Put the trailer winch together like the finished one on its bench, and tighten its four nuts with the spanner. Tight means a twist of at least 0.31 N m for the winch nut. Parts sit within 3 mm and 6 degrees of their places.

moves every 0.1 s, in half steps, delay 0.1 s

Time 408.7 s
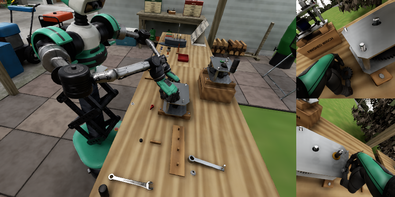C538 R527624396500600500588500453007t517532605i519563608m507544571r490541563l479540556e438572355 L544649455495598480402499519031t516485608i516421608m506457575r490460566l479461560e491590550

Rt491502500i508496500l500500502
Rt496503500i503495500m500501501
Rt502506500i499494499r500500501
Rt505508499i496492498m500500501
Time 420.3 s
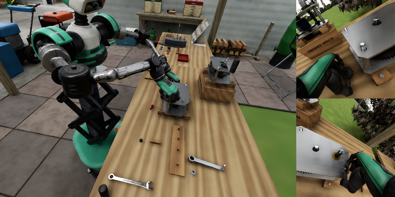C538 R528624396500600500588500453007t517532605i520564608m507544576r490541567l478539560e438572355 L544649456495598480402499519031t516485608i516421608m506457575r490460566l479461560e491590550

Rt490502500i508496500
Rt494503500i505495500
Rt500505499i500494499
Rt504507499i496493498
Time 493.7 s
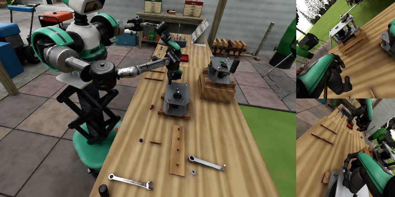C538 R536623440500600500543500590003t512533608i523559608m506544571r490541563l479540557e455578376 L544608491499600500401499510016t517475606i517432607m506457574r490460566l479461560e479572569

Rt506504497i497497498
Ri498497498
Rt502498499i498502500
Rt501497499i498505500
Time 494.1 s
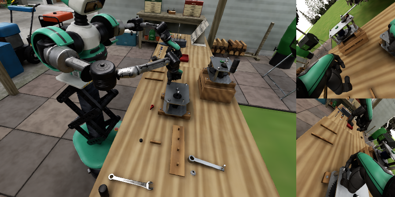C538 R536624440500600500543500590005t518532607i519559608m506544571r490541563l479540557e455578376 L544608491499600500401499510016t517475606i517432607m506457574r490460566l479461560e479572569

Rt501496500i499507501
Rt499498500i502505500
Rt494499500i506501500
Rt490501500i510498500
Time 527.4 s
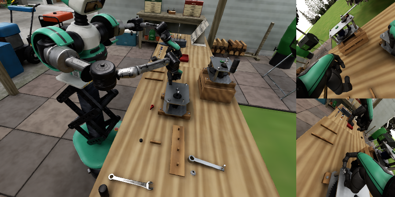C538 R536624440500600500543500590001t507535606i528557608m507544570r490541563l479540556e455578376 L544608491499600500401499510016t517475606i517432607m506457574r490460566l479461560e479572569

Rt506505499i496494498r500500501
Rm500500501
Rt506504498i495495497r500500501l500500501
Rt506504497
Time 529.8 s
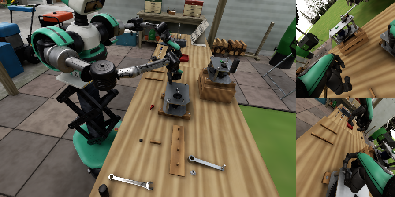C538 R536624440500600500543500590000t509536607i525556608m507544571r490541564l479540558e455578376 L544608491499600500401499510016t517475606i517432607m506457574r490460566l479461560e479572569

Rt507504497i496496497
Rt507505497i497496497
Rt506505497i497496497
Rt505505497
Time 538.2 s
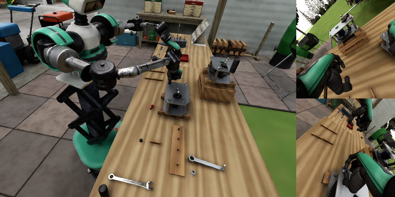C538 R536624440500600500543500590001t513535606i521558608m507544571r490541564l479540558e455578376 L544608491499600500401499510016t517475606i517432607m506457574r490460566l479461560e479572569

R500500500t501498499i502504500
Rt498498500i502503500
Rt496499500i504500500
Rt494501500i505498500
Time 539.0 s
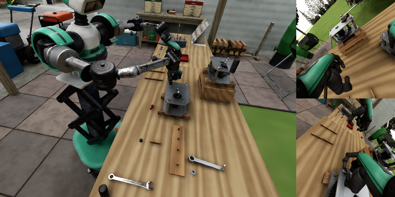C538 R536624440500600500543500590000t507535605i528557607m507544571r490541564l479540558e455578377 L544608491499600500401499510016t517475606i517432607m506457574r490460566l479461560e479572569

Rt505506499i496493498
Rt505504499i497496499
Rt504504499
hold
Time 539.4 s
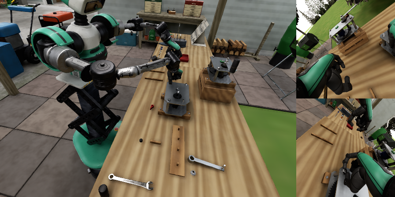C538 R536624440500600500543500590000t510536606i526555608m507544571r490541564l479540558e455578376 L544608491499600500401499510016t517475606i517432607m506457574r490460566l479461560e479572569

hold
Rt504504498i497496498
hold
hold
Rt504504498i498496497
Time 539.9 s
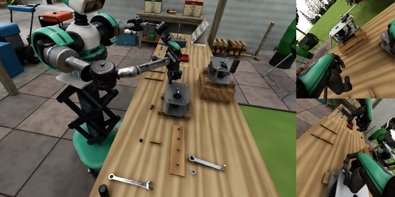C538 R536624440500600500543500590000t510536606i524556608m507544571r490541564l479540558e455578376 L544608491499600500401499510016t517475606i517432607m506457574r490460566l479461560e479572569

hold
Rt502503498i500498498
Rt500500499i502501499
Rt498498500i503504500
Rt499497500i501504500
Rt502497500i498504500
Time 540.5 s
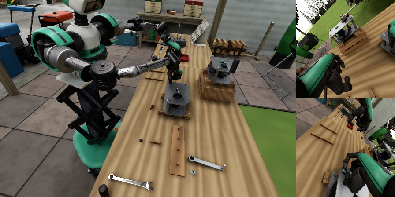C538 R536624440500600500543500590002t509535606i527559608m507544571r490541564l479540558e455578377 L544608491499600500401499510016t517475606i517432607m506457574r490460566l479461560e479572569

Rt506498500i495503500
Rt507498500i493502500
Rt499500500i501500500
Rt499499500i500501500m500500501r500500501l500500501
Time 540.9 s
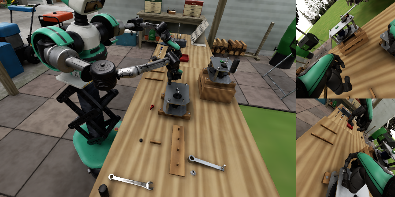C538 R536624440500600500543500590006t515532606i521562608m507544571r490541564l479540558e455578377 L544608491499600500401499510016t517475606i517432607m506457574r490460566l479461560e479572569

Rt502498501i497502500m500499503r500500502l500499502
hold
R500498500t503504501i497495500
R500494500i499495500
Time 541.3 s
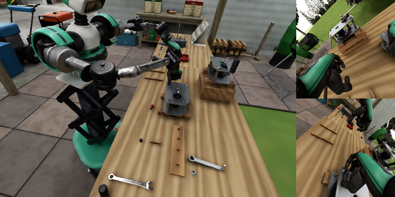C538 R536624440500600500543500590008t516530606i518564608m507543574r490541566l478539559e455578376 L544608491499600500401499510016t517475606i517432607m506457574r490460566l479461560e479572569

R500486500t501502499i500498499m500500499r500500499
R498478500t501503498i501499498m500500497r500500497l501500498
R496472497t500501498i500500499m500500498
R494468491500502500500t500498500i499502500r500500499l500500499
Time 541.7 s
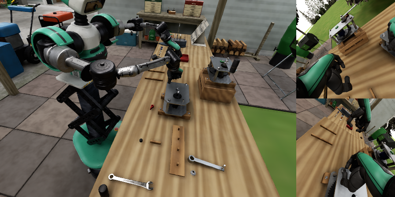C538 R536621440500600500543500590002t518534606i518560607m507543573r490541565l479539559e455577376 L544608491499600500401499510016t517475606i517432607m506457574r490460566l479461560e479572569

R489468480500504500500t500493501i499506501m500500502r500500502l500500501 L498500498
R480472464500508500500t500493502i499507501 L495500493
R473478450500510500500t500495501l500500501 L490500486
R469482437500512500500l500500501e461490444 L488500479502500500500
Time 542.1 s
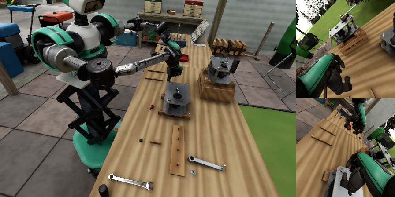C538 R534615436500600500546500589010t518529606i518565607m507543574r490541565l479539559e453575372 L544608491499600500401499510016t517475606i517432607m506457574r490460566l479461560e479572569

R468486433500512502500 L481500470
R466490433500512502500 L475502459502500498500
R466490433500512500500 L470502452504500499500
R466488433500512500500 L467502445
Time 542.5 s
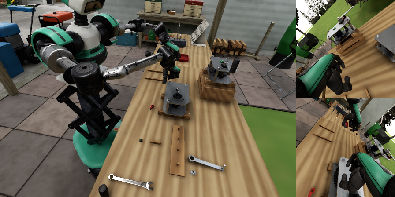C538 R526612421500600500554500584013t518527607i517567608m507543574r490541566l479539560e441573358 L540609484500600501400500510016t517475606i517432607m506457574r490460566l479461560e484573564

R465490435500512502500e451492456 L464502441504500501500
R467494435500512502500 L462502440e535502454
R469502435500510502500 L462502440504500501500
R469508435500510500500 L462500440
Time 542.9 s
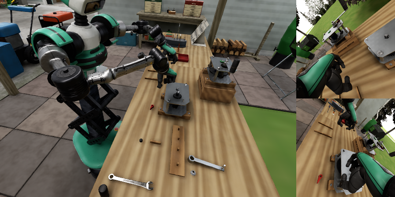C538 R520611409500600499560500580013t518527607i517567608m507543574r490541566l479539560e434572351 L534609473499600504400499510016t517475606i517432607m506457574r490460566l479461560e489574558

R467520435500508500500 L462506440504500499500
R472524434500508500500 L464504441504500499500
R472528434500508502500 L464504441e530498438
R471530436500508502500 L466504441504500501500
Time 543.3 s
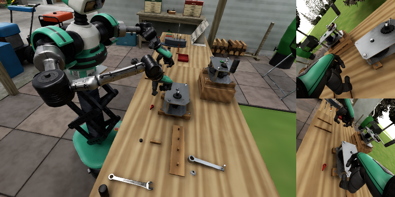C538 R513614394500600500566500575013t518527607i517567608m507543574r490541566l479539560e420575344 L525610460500600507400500510016t517475606i517432607m506457574r490460566l479461560e497574543

R471528438500508500500 L468506441
R471528438500508500500 L470512440504500499500
R469530437500508500500e454500485 L472520440504500499500
R469530437500508500500 L474526440504500501500
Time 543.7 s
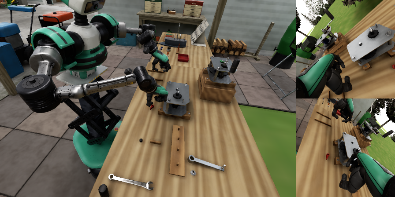C538 R507621381500600500570500571013t518527607i517567608m507543574r490541566l479539560e410576340 L519612447501600509400500510016t517475606i517432607m506457574r490460566l479461560e502575529

R471528438500506500500 L476530441504500501500
R471528438500506502500 L478530441504500499500e504506434
R471528436500508502500 L478530441504502499500e502494433
R471528436500508500500 L478528441504502499500e502482435
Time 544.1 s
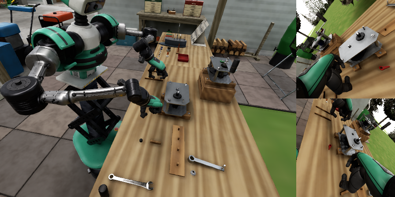C538 R501627368500600500574500568013t518527607i517567608m507543574r490541566l479539560e401576339 L514618435500599513400499509016t517475606i517432607m506457574r490460566l479461560e503576515

R472534440500508500500 L476532443504500499500
R479538449500506500500 L478528443504500499500
R485548461 L481534450
R489556472500502500500 L488540457502500500500e490512453
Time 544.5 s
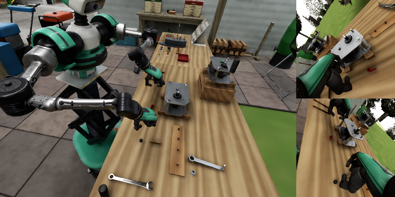C538 R496633357500600500577500564013t518527607i517567608m507543574r490541566l479539560e397578338 L510624425501599516400499510016t517475606i517432607m506457574r490460566l479461560e503576504

R493554480 L492548468
R494546487 L498556477
R495534493 L503560484
R499522496 L506556487
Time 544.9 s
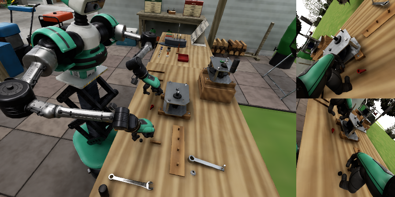C538 R495644353500600500577500563013t518527607i517567608m507543574r490541566l479539560e396580338 L508634418501599517400499510016t517475606i517432607m506457574r490460566l479461560e501580496

R500510498 L506548491
R500504500 L503540492
L501528496
L500518498
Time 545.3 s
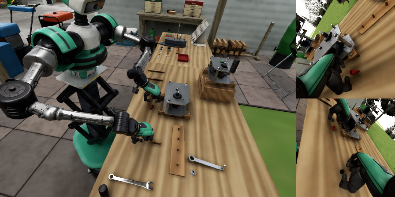C538 R495647352500600500577500563013t518527607i517567608m507543574r490541566l479539560e396581338 L509645415501599517400499510016t517475606i517432607m506457574r490460566l479461560e499586494

L502510498
hold
L500500500
hold
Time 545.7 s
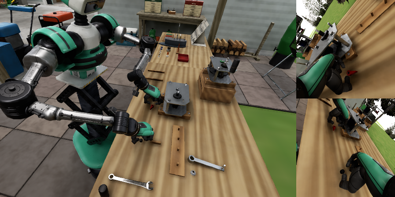C538 R495647352500600500577500563013t518527607i517567608m507543574r490541566l479539560e396581338 L510647415501599517400499510016t517475606i517432607m506457574r490460566l479461560e499586493

hold
R498502500 L498502502e500494498
R498506500 L497506504
R498512500 L498510502
R498516502 L498516502
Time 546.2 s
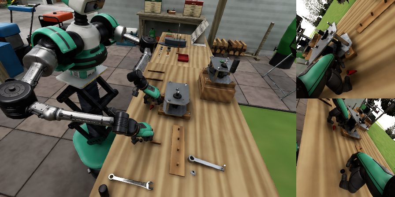C538 R494648352500600500577500563013t518527607i517567608m507543574r490541566l479539560e396581338 L509648415501599517400499510016t517475606i517432607m506457574r490460566l479461560e499586493

R500518502 L500516500
R500516502 L500514500
R500512502 L500512500
R500508502 L498510500
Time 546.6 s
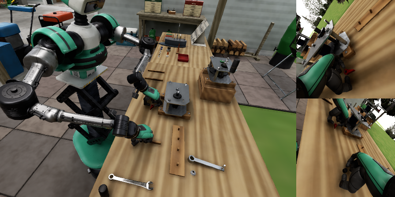C538 R494652352500600500577500563013t518527607i517567608m507543574r490541566l479539560e397583339 L509651415501599517400499510016t517475606i517432607m506457574r490460566l479461560e498588493

R500506500 L498506500
hold
L500500500
hold
Rt500505500i501495500 Lt500495500i500505500
hold
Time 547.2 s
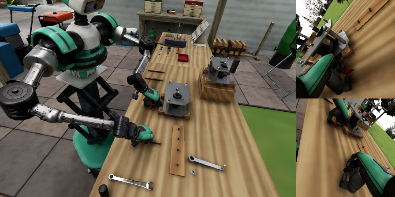C538 R494652352500600500577500563013t518527607i517567608m507543574r490541566l479539560e397583339 L509652415501599517400499510016t517475606i517432607m506457574r490460566l479461560e498588493

Ri500495500 Li500505500
Rt500502500i500495500 Lt500498500i500505500
Ri500495500 Li501505500
Rt500502500i501495500 Lt500498500i501505500
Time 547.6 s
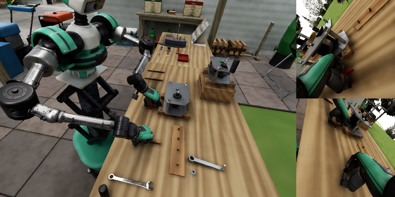C538 R494652352500600500577500563005t518532607i518561608m507543574r490541566l479539560e397583339 L509652415501599517400499510008t517470607i518437608m506457574r490460566l479461560e498588493

Rt500500499i500499499 Lt500501500i500501500
Rt500502498i500498498m500500498r500500498l500501498 Lt500498498i500502498m500500499r500500499l500500499
Rt501504497i501497497m500500497r500500497l501500497 Lt501496497i501504497m500500497r500500497l501500497
Rm500500497l501500497 Lt501495498
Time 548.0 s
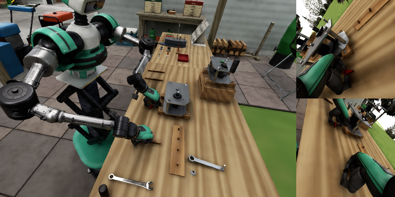C538 R494652352500600500577500563003t518533606i518559607m507543573r490541565l479539558e397583339 L509652415501599517400499510006t517470606i518440607m506457574r490460565l479461559e498588493

Rt500505498i501494498m500500497r500500497l501500497 Lt501495499i501505498m500500497r500500497l501499497
Rt500504499m500500497r499500497 Lt500496499i501506498m500500497r500500497l501500497
Rm500500497l500500498 Lm500500497r500500497l500500498
Rm500500497r500500497l500500498 Lt500496498m500500497r500500497l500500498
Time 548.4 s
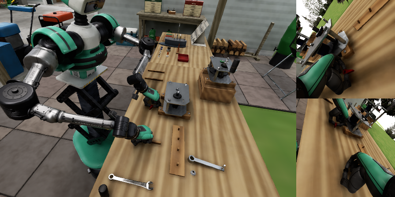C538 R494652352500600500577500563003t518533606i518559608m507543569r490541561l479539555e397583339 L509652415501599517400499510005t518468606i519440608m506457570r490460562l479460556e498588493

hold
Rm500500497r500501497l500501498 Lm500500497r500499497l500499498
hold
Lm500500497l500499498
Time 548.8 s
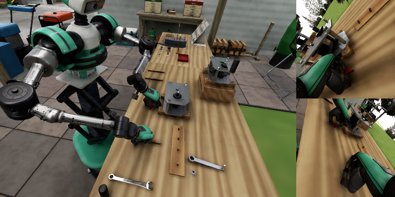C538 R494652352500600500577500563003t518533606i518559608m507543566r490541558l479540553e397583339 L509652415501599517400499510005t518468606i519440608m506457567r490460559l479460553e498588493

Rm500501498r500501499l500501499
Lm500499498r500499499l500499499
hold
Ri501494497m500501499r499501499l500501499
Lm500499500r499499499
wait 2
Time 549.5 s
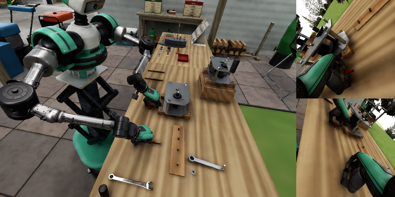C538 R494652352500600500577500563003t518533606i518559608m507545562r489543556l478542551e397583339 L509652415501599517400499510006t518468606i519440608m506455563r490458556l478459551e498588493

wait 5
R500498500 L500498502
R500494500 L500496502
R500490500 L500492500
R498488500 L500488500
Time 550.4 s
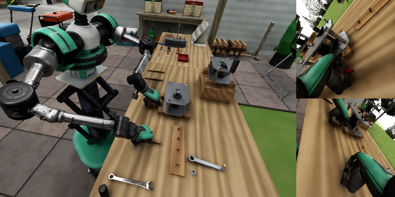C538 R494652352500600500577500563003t518533606i518559608m507545562r489543556l478542551e397583339 L509652415501599517400499510006t518468606i519440608m506455563r490458556l478459551e498588493

R498486500 L500484500
R500482500 L500484502
R500480500 L500482500
R500482500 L500482500
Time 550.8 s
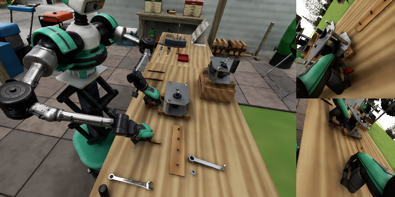C538 R494649352500600500577500563003t518533606i518559608m507545562r489543556l478542551e396582339 L509649415501599517400499510006t518468606i519440608m506455563r490458556l478459551e499587494

R500484500 L500482500
R500484500 L500484500
R500486500 L500488500
R500492502 L500492500
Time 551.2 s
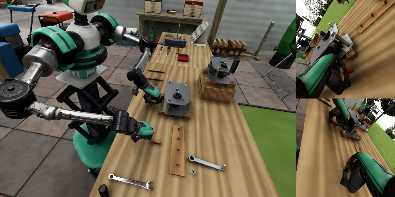C538 R494645352500600500577500563003t518533606i518559608m507545562r489543556l478542551e395581338 L509645415501599517400499510006t518468606i519440608m506455563r490458556l478459551e499586494

R500496502
hold
L500498502
hold
hold
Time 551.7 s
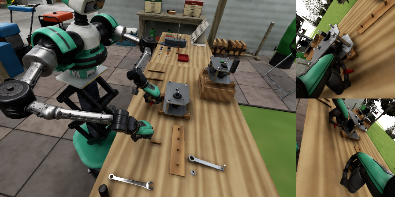C538 R494645352500600500577500563003t518533606i518559608m507545562r489543556l478542551e395581338 L509645415501599517400499510006t518468606i519440608m506455563r490458556l478459551e499585494

L498496500500502500500
L498490500500504500500
R500498500 L498482502500508500500
L498474502500512500500e506478509
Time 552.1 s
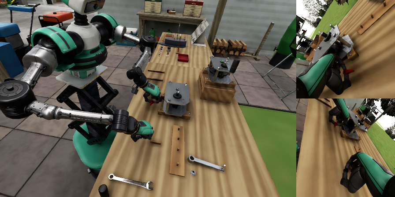C538 R494645352500600500577500563003t518533606i518559608m507545562r489543556l478542551e395581338 L509643415501599517401499513006t518468606i519440608m506455563r490458556l478459551e500584495

R500496502 L496462501500518500500
R500496502 L496454501500522500500
R500494500 L493448503500524500500
R500494500 L493444503500526500500
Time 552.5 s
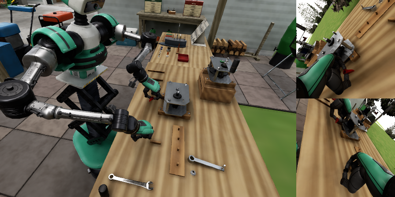C538 R494644352500600500577500563003t518533606i518559608m507545562r489543556l478542551e395581338 L508634416504599516404499527006t518468606i519440608m506455563r490458556l478459551e501579499

R500494500 L495444503500528500500
R500492500 L498450502500528500500
R500490500 L498460502500528500500
R500490500t500503499i501493496 L500470502500528500500
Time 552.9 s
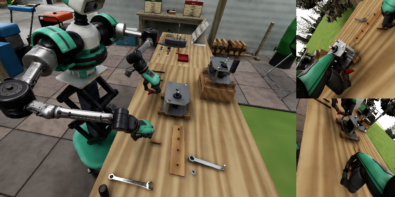C538 R494643352500600500577500563003t518533606i518559608m507545562r489543556l478542551e395580338 L507625416507599516410500543006t518468606i519440608m506455563r490458556l478459551e503575503

R500492502 L500480502500528500500e505484527
R500490502e500492498 L502486502500528500500
R500490500 L502488502500526500500
R500488500 L502486502500526500500
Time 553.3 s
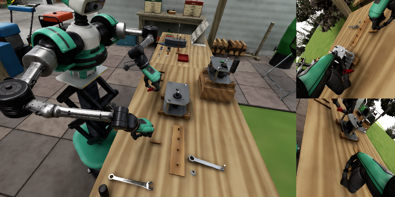C538 R494641352500600500577500563004t518533606i518558608m507545562r489543556l478542551e395580338 L508621416510598514420500560006t518468606i519440608m506455563r490458556l478459551e503572508

R500490502 L503488505500528500500
R500488502 L504488503500528500500
R502486502 L504488503500528500500
R500486500 L502488502500528502500
